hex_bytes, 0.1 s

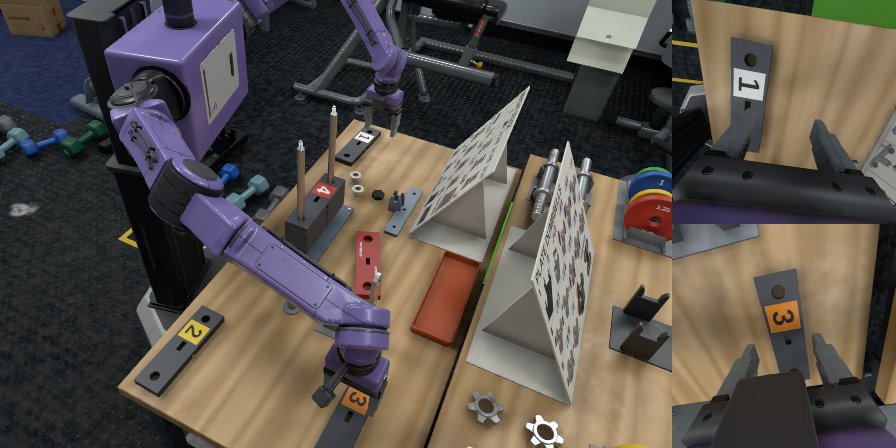R 66 819 422, 0 100 1, 89 1 -46, 72. L 169 803 1254, 1 100 0, 87 -1 -50, 72. Base. Camera 1631, 3 69 72, 100 -5 0

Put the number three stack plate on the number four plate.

7EE7FF8408008008003C08008008008008008003C0800800800
